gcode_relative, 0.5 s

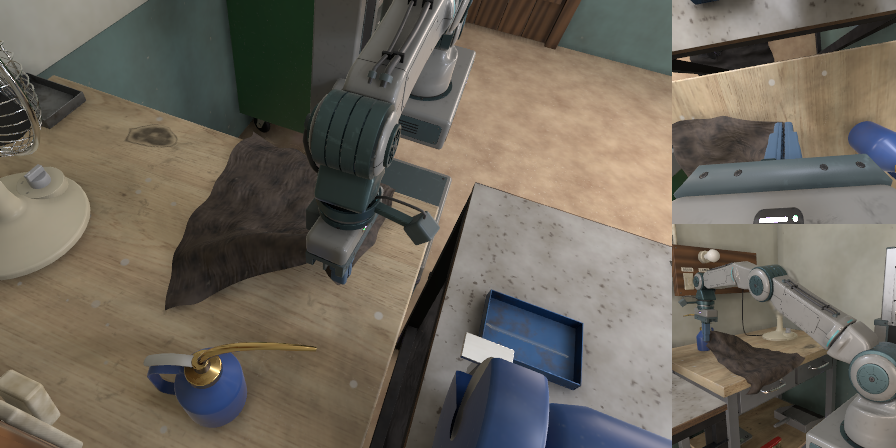R 98 -688 101, 6 -4 -100, -8 -100 4, 2. Camera 162 -979 590, -16 59 -79, 93 36 8

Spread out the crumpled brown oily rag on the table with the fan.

G91 G1 X15.3 Y-33.9 Z-11.1 A-8.3 B-2.8 C-12.1 S0.0
